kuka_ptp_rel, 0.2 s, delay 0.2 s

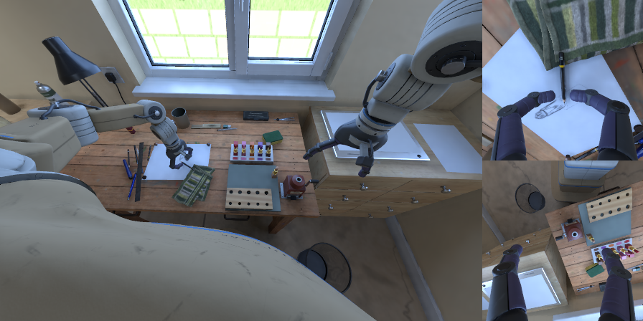R joints 109 11 -101 93 -82 18 81, 390 -123 298, 0 0 -100, 0 100 0, 126, tips 0 -74 146, 0 74 147. L joints 48 53 -72 76 -66 -19 90, 356 429 22, 2 -1 -100, -97 24 -2, 20, tips 0 19 130, 0 -18 131. Torso joints 570. Base. Camera 82 28 676, 50 20 -84, 37 -93 0

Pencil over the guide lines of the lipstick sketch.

L: PTP_REL {A1 -1.07, A2 0.32, A3 -0.01, A4 0.16, A5 2.09, A6 -0.04, A7 -0.88}
L: GRIP(20.2)
